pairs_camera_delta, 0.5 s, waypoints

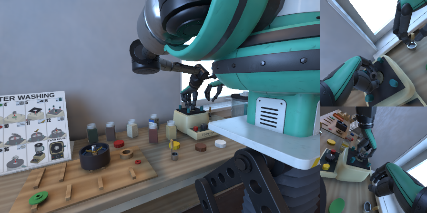R 312 -46 959, -23 94 25, -97 -24 0, 10, tips 15 35 124, 21 59 125, 4 60 125, -12 60 122, -27 62 109. L 175 0 891, 4 97 23, 37 20 -90, 22, tips 16 -28 124, 24 -64 125, 6 -65 125, -10 -42 56, -22 -42 51. Base. Camera 343, -3 -97 -24

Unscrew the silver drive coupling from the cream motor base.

R: position x=+0 y=-1 z=+0 grip=+1 thumb thumb_x=+0 thumb_y=+0 thumb_z=+0 index index_x=+0 index_y=+0 index_z=+1 middle middle_x=+0 middle_y=+0 middle_z=+0 ring ring_x=+0 ring_y=+0 ring_z=+0 little little_x=+0 little_y=+0 little_z=+0 | L: position x=-2 y=-1 z=-1 rotation rx=-1.0 ry=-27.9 rz=-6.5 grip=-15 thumb thumb_x=+1 thumb_y=-21 thumb_z=-6 index index_x=-2 index_y=+12 index_z=-4 middle middle_x=+0 middle_y=+11 middle_z=-4 ring ring_x=+0 ring_y=-1 ring_z=+0 little little_x=+1 little_y=+1 little_z=+1 | base forward=+0 left=+0 turn_left=+0.0
